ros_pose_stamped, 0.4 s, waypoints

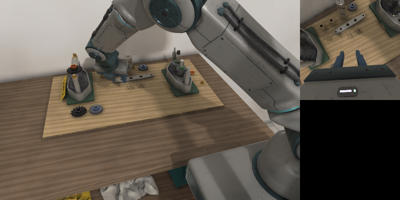R 581 336 129, 45 -23 -86, -46 -89 0, 37. Base. Camera -132 403 613, 74 -20 -64, -27 -96 -1
pose: {position: {x: 0.5814, y: 0.3357, z: 0.1295}, orientation: {x: 0.939, y: -0.226, z: 0.253, w: 0.062}}
gripper: {position: 0.0369}
base: {forward: 0.0000, left: 0.0000, turn_left: 0.000}

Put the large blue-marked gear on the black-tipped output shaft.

pose: {position: {x: 0.5600, y: 0.4333, z: 0.0748}, orientation: {x: 0.939, y: -0.225, z: 0.252, w: 0.061}}
